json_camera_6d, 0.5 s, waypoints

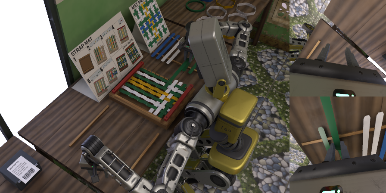R 246 -213 1707, 0 66 75, -83 -42 36, 18. L -180 307 1187, 0 65 76, -99 -8 7, 50. Base. Camera 1206, 0 -65 -76
{"right": {"position": [0.246, -0.213, 1.707], "rotation": [-0.552, 0.629, -0.547, -0.834, -0.416, 0.363], "gripper": 0.018}, "left": {"position": [-0.180, 0.307, 1.187], "rotation": [-0.112, 0.755, -0.647, -0.994, -0.083, 0.074], "gripper": 0.050}, "base": [0.000, 0.000, 0.000]}

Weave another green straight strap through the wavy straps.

{"right": {"position": [0.238, -0.205, 1.700], "rotation": [-0.552, 0.628, -0.548, -0.834, -0.416, 0.363], "gripper": 0.014}, "left": {"position": [-0.180, 0.307, 1.187], "rotation": [-0.112, 0.755, -0.647, -0.994, -0.083, 0.074], "gripper": 0.050}, "base": [0.000, 0.000, 0.000]}
